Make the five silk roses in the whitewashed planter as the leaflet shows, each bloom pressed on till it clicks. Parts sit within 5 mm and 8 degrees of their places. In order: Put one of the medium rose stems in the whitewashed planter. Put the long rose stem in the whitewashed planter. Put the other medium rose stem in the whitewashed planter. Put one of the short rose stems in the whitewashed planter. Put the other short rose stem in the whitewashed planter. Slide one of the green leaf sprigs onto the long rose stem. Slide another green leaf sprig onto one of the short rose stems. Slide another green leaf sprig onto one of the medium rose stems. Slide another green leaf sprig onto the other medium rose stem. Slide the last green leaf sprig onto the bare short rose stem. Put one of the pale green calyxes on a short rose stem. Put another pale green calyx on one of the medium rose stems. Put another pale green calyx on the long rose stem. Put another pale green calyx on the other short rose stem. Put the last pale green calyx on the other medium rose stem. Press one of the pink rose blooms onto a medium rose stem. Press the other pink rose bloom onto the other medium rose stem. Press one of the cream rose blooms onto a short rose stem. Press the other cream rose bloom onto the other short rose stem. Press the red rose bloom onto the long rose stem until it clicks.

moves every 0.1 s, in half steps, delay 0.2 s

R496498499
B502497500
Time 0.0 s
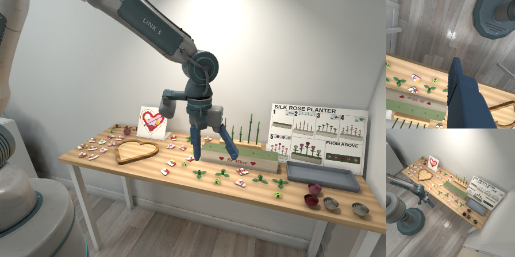C523 R503577378500600500404500528090e426460358

B506491500
B512481500
B518471500
R503498499 B524462500
B529455500
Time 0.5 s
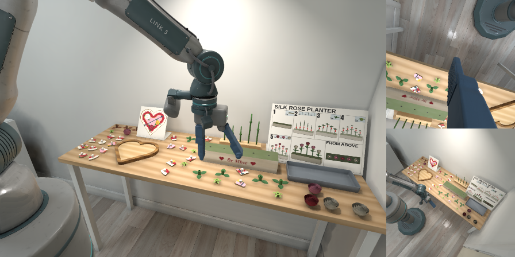C523 R510577381500600500404500528090e434460360

B533449500
B536444500
B538441500
B539440500
B539440500
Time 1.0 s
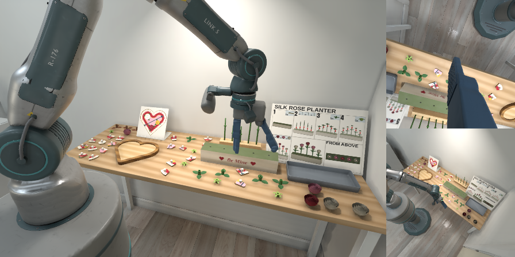C523 R544577391500600500404500528090e463460369

B537442500
B534446500
B530452500
B526459500
B521468500
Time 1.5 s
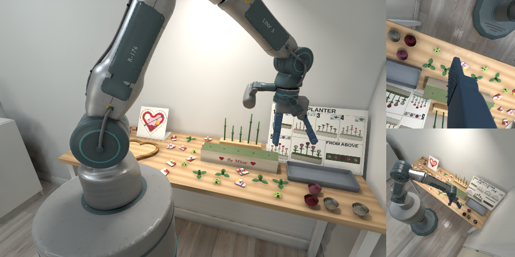C523 R575577400500600500404500528090e495460378

B515477500
B509487500
hold
hold
hold
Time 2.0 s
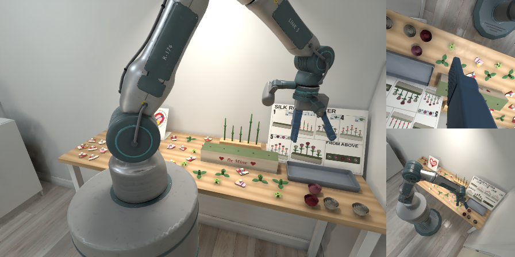C523 R584576403500600500404500528090e507460382

hold
hold
hold
hold
R484502535500492500460
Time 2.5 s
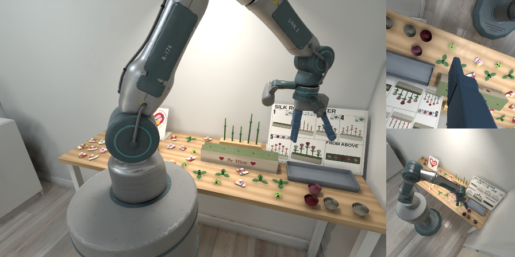C523 R584577403500600500404500528090e507460382

R471506573500482500460
R458510604500474500460
R453510615500472500500
R450512622502472501460
R451512625502472501467
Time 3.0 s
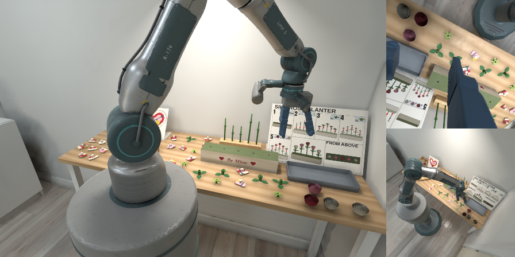C523 R577579421500600499401500512050e505461390

R454516624502470501500
R454516622502470501500
R454516622502470501500
R456514624503470499500
R452514627502470501500
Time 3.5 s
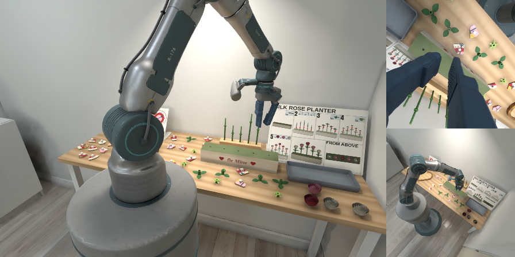C523 R566583453500600499401500487017e504465405

R450512629502470501500
R449514626504470501500
R450516622504470501500
R453518621502470501500
R453520626503470499500
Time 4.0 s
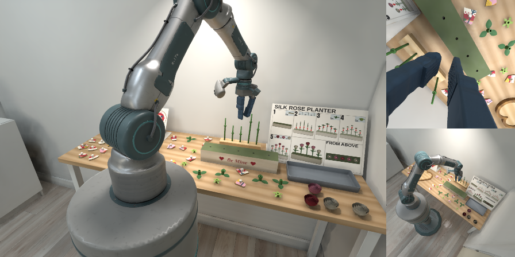C523 R554587485500600499408499461017e502473422

R453524626503470499500
R456528618502470501500
R465532592502476501500
R474530563502482501500
R487520532503490499500
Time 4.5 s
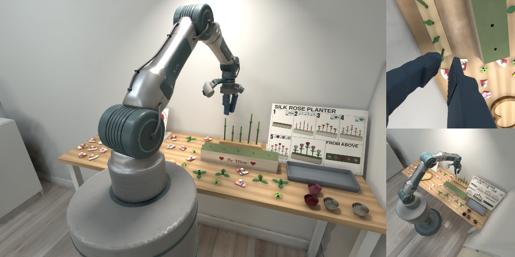C523 R542595516500600499421499438017e500488441

R494508513503494499500
hold
R498498499502500501500
hold
hold
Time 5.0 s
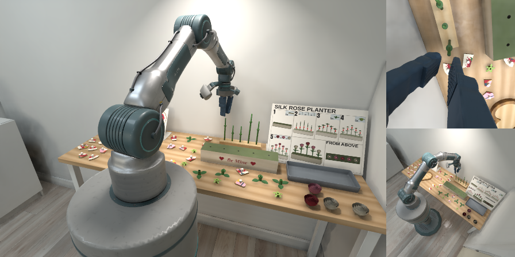C523 R541598519500600500424500435017e500492444

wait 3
R497494497
hold
R497494497
hold
hold
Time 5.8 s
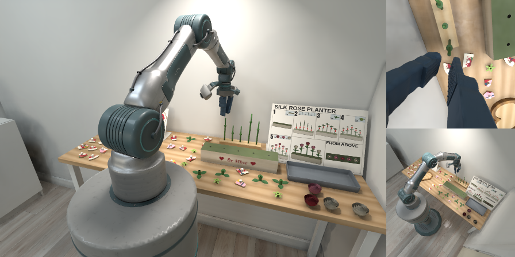C523 R541597519500600500424500435017e500492443

R506516489
R512536483
R510548484
R503546492
R497544497
R497538497500500500493
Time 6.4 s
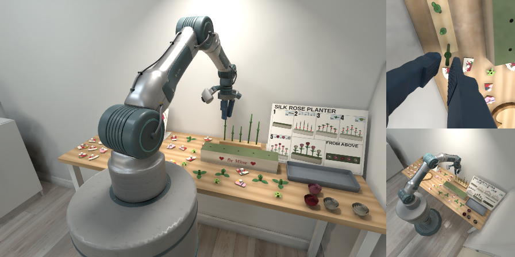C523 R543605517500600500424500435017e502495444

R500520500
R502506501
R502496501501500498504
hold
hold
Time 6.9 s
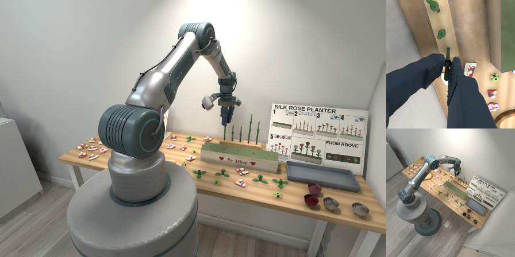C523 R543611517500600500424500435010e503498446

R498498499500500500489
hold
hold
hold
hold
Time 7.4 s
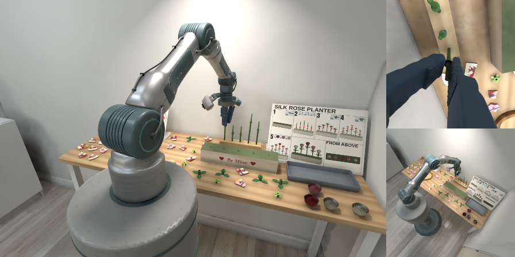C523 R544611517500600500424500435005e503498446

hold
hold
hold
R497468497
R497438497
R497418497
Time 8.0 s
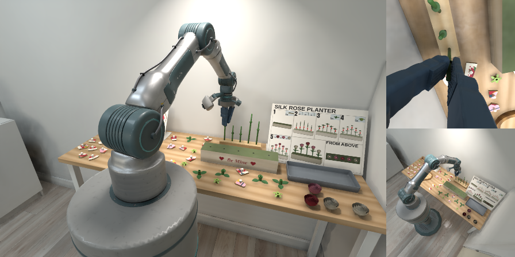C523 R544610517500600500424500435004e503497446

R497422490
R496436461
R492452423
R489468397
R485480394
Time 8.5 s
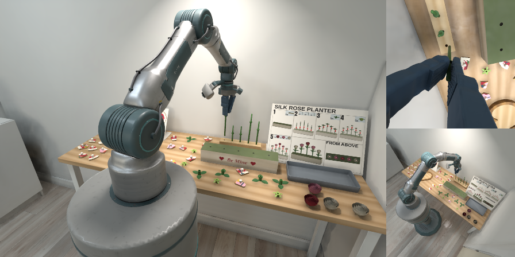C523 R543593510500600500424500435004e500484437

R489494414
R492504442
R496506469
R496502482
hold
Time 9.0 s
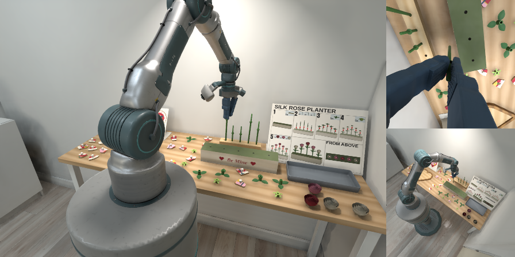C523 R541592491500600500424500435004e497473426

hold
hold
R498498499
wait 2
R488498468
R478498440
